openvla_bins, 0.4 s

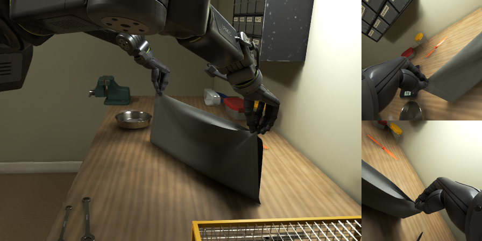R 176 17 734, -1 95 32, 85 -16 50, 0, tips 13 30 105, 17 40 105, 3 38 105, -10 39 103, -23 40 92. L -69 -102 1067, -1 95 32, -85 16 -50, 0, tips 11 -32 104, 17 -38 104, 3 -41 106, -10 -39 103, -23 -40 92. Camera 426, 3 -95 -31

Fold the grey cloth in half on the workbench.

131 129 127 128 128 128 0 128 128 128 128 128 128 128 128 128 128 128 128 128 128 128 136 127 131 128 128 128 0 128 128 128 128 128 128 128 128 128 128 128 128 128 128 128
